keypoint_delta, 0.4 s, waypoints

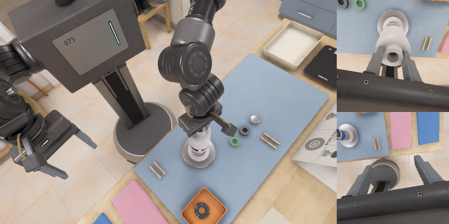R -271 438 116, 20 96 -17, -64 0 -77, 80. L 25 575 229, 0 100 0, -82 0 -58, 35. Base. Camera 840, -11 88 45, 99 12 0

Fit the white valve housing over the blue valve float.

R500500500 L499510500506501504495501497 B500500500
